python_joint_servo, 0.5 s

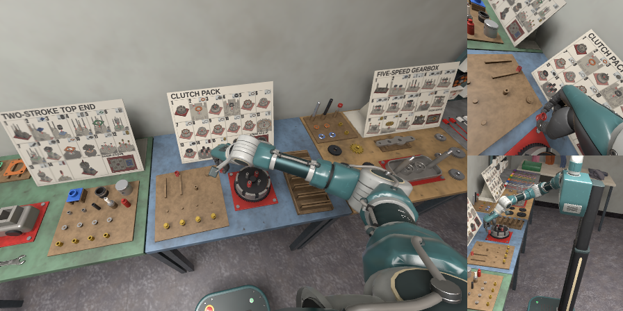R joints 44 39 -67 101 36 -55 32, 538 -50 900, 1 0 -100, 87 50 1, 5, tips 15 32 125, 16 59 126, 6 44 68, -10 41 60, -21 40 54. Torso joints 813. Base. Head -11 53. Camera 126 -18 1526, 59 -11 -80, -19 -98 0
arm.servo_j([0.768, 0.688, -1.176, 1.767, 0.622, -0.954, 0.554])
arm.gripper.move(0.005)
arm.move_thumb(0.015, 0.032, 0.125)
arm.move_index(0.016, 0.059, 0.126)
arm.move_middle(0.006, 0.044, 0.068)
arm.move_ring(-0.010, 0.041, 0.060)
arm.move_little(-0.021, 0.040, 0.054)
torso.move(0.813)
base.move(0.000, 0.000, 0.000)
head.move(-0.192, 0.924)

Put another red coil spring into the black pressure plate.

arm.servo_j([0.655, 0.673, -1.064, 1.917, 0.299, -1.350, 1.125])
arm.gripper.move(0.000)
arm.move_thumb(0.016, 0.040, 0.123)
arm.move_index(0.017, 0.051, 0.124)
arm.move_little(-0.021, 0.039, 0.055)
